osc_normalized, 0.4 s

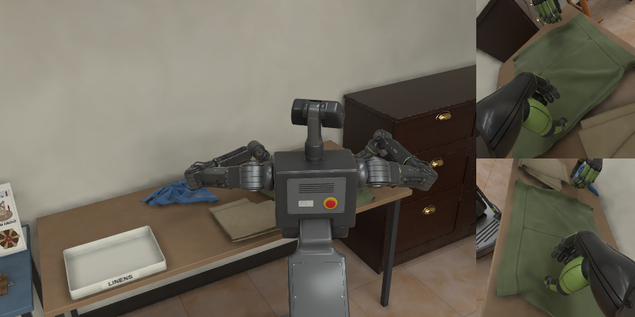R 470 -253 94, 0 0 -100, 0 100 0, 35, tips 14 22 124, 21 72 125, 4 72 125, -12 73 122, -28 74 110. L 417 116 109, 0 0 -100, -49 87 0, 38, tips 15 -20 124, 21 -73 125, 4 -74 125, -12 -74 122, -28 -75 109. Base. Camera -1391 150 1166, 89 7 -45, 5 -100 -6

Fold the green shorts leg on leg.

[-0.240, 0.288, -0.013, -0.005, -0.009, 0.184, 0.26, 0.000, 0.000, 0.000, 0.000, 0.000, 0.000, 0.000, 0.000, 0.000, 0.000, 0.000, 0.000, 0.000, 0.000, 0.000, 0.407, 0.288, -0.039, 0.003, -0.002, 0.032, 0.20, 0.000, 0.000, 0.000, 0.000, 0.000, 0.000, 0.000, 0.000, 0.000, 0.000, 0.000, 0.000, 0.000, 0.000, 0.000, 0.000, 0.000, 0.000]
